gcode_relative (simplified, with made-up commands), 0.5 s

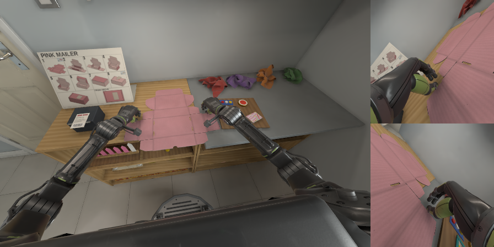R 584 -202 19, 46 0 -89, 83 34 44, 9, tips 15 36 124, 24 59 125, 6 60 126, -10 40 66, -21 39 60. L 581 193 20, 46 0 -89, -83 35 -43, 9, tips 15 -35 124, 24 -59 125, 6 -59 126, -10 -40 66, -21 -39 60. Base. Head -8 52. Camera 95 -10 541, 61 -9 -79, -14 -99 0

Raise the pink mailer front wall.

T1 G91 G1 X-4.7 Y0.5 Z0.1 A-0.3 B-0.1 C0.2 S20.8
T2 G91 G1 X-7.3 Y0.1 Z0.1 A-0.2 B0.0 C0.6 S20.2
T2 M100 (thumb) -0.5 1.6 -0.3
